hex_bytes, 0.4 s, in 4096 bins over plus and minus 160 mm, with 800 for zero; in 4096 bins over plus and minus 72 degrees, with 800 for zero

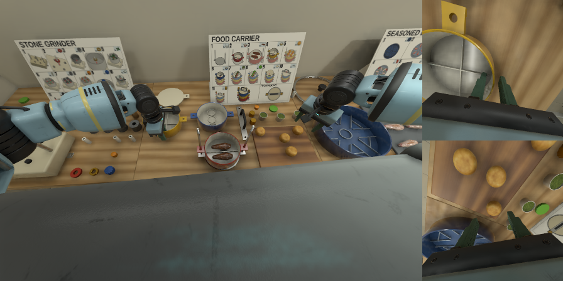R 389 467 346, 14 98 15, -72 0 70, 63. L -210 528 332, 0 100 0, 6 0 -100, 27. Base. Head -6 60. Camera 558, 0 87 50, 100 0 0

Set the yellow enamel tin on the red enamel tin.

7FA7FE8038008008006C8800800800800800800FF1800800800800800
